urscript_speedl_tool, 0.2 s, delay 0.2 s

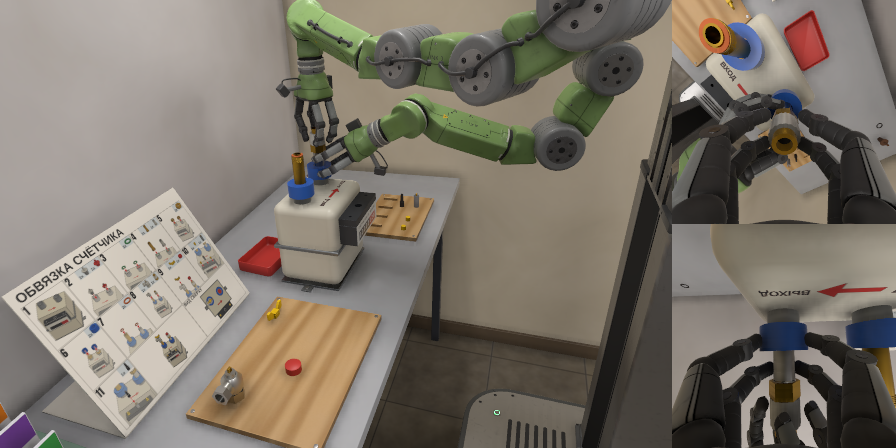R -60 411 1110, -82 48 31, -36 -1 -93, 43, tips 18 -30 145, 18 29 145, -18 17 145, -18 -18 144. L -69 347 1113, 0 100 1, -56 -1 83, 30, tips 18 23 147, 18 -23 147, -18 -23 146, -18 23 146. Base. Camera 1370, -3 46 89, 100 7 0

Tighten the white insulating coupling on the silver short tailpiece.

speedl(in_tool([0.000, 0.000, 0.000, 0.00, 0.00, 0.00]), a=5) # right
rq_move(198) # right
set_thumb([0.000, 0.000, 0.000]) # right
set_index([0.000, 0.000, 0.000]) # right
set_middle([0.000, 0.000, 0.000]) # right
set_ring([0.000, 0.000, 0.000]) # right
speedl(in_tool([0.003, 0.002, 0.000, 0.00, 0.01, -2.07]), a=5) # left
rq_move(195) # left
set_thumb([0.000, 0.000, 0.000]) # left
set_index([0.000, 0.000, 0.000]) # left
set_middle([0.000, 0.000, 0.000]) # left
set_ring([0.000, 0.000, 0.000]) # left
set_base([0.000, 0.000, 0.00])
